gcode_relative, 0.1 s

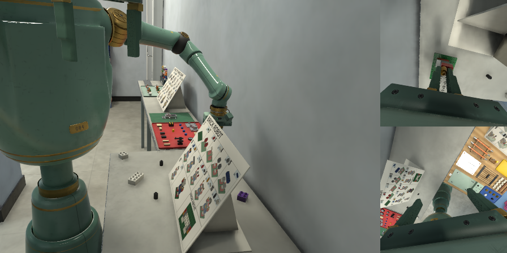R 451 -147 528, 0 0 -100, 0 -100 0, 110. L 327 507 131, 0 0 -100, -72 -69 0, 15. Base. Camera 797 -432 567, -51 79 -34, 83 55 6

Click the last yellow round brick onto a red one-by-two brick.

T2 G91 G1 X-0.6 Y-0.1 Z-1.8 A0.0 B0.0 C0.0 S0.0
